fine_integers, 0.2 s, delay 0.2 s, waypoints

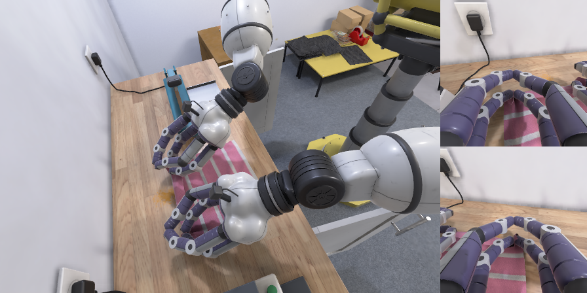R 1080 -263 924, 85 -18 -50, -20 -98 0, 0, tips 30 -8 235, 29 10 236, -29 12 236, -29 -11 236. L 1158 -71 922, 73 -46 -50, -53 -85 0, 0, tips 29 7 235, 29 -11 235, -29 -12 235, -29 12 235. Camera 1152 144 1469, -34 -51 -79, -76 64 -8
107965,-26349,92383,26201,-2659,15137,0,2969,-847,23531,2948,983,23604,-2948,1189,23628,-2948,-1140,23570,115807,-7100,92222,24034,-6933,13925,0,2945,705,23462,2948,-1133,23507,-2948,-1213,23521,-2948,1202,23531

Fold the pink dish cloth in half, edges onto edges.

107198,-25707,97383,26196,-2652,15136,81,2968,2229,21861,2948,-3591,20972,-2948,-3289,21049,-2948,3271,21042,114399,-7226,96222,24031,-6938,13927,0,2945,-2124,21886,2948,2968,21117,-2948,3104,21070,-2948,-3109,21113
